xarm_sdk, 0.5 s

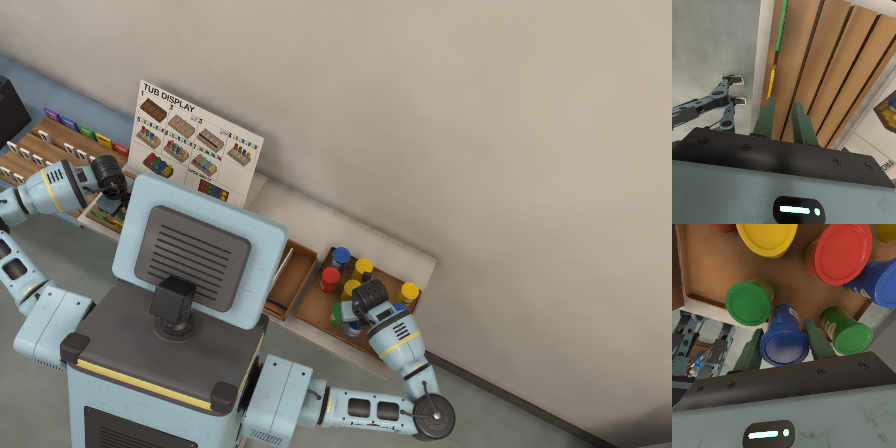R 347 -381 951, 0 -1 -100, 40 -92 1, 54. L 452 364 939, 1 0 -100, 99 -16 1, 24. Base. Camera -170 -263 2335, 50 2 -86, 28 -95 14
right.set_servo_cartesian([347.5, -380.6, 951.4, 179.5, 0.2, 23.7])
right.set_gripper_position(418)
left.set_servo_cartesian([452.0, 363.7, 938.9, 179.7, -0.2, 80.8])
left.set_gripper_position(186)
base.move(0.0, 0.0, 0.0)

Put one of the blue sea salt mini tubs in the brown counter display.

right.set_servo_cartesian([353.2, -369.6, 1040.2, 179.7, 0.5, 23.1])
right.set_gripper_position(361)
left.set_servo_cartesian([452.0, 363.5, 939.0, 179.7, -0.2, 80.8])
base.move(-0.1, 0.0, 0.0)
